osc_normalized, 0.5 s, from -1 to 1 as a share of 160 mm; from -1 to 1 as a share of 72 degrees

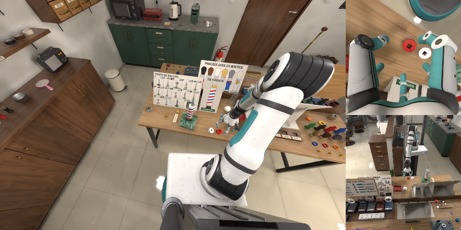R 441 -203 90, 1 0 -100, 57 82 0, 106, tips 0 -61 147, 58 -19 147, 36 49 147, -36 49 147, -58 -19 147. Base. Camera 12 188 888, 54 2 -84, 3 -100 0

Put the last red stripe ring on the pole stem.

[-0.134, -0.111, -0.188, -0.010, 0.010, 0.160, -0.32, 0.000, 0.005, -0.001, 0.002, 0.000, -0.001, 0.008, 0.000, 0.000, -0.002, -0.003, 0.000, -0.001, 0.001, -0.006, 0.000, 0.000, 0.000]
